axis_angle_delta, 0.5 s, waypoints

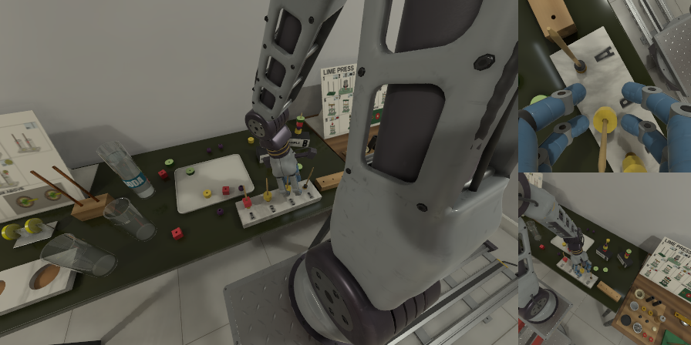R 583 -61 76, -17 -32 -93, -89 46 0, 34, tips 18 -25 146, 18 25 146, -18 24 146, -18 -25 146. Base. Head -21 48. Camera 305 162 519, 62 -24 -75, -36 -93 0

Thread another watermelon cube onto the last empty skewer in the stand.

position: -0.1 1.5 8.7; rotation: 0.64 -0.77 0.01 0.6; gripper: 3.4; thumb: 0.0 0.0 0.0; index: 0.0 0.0 0.0; middle: 0.0 0.1 0.0; ring: 0.0 -0.1 0.0
base: 0.0 0.0 0.0
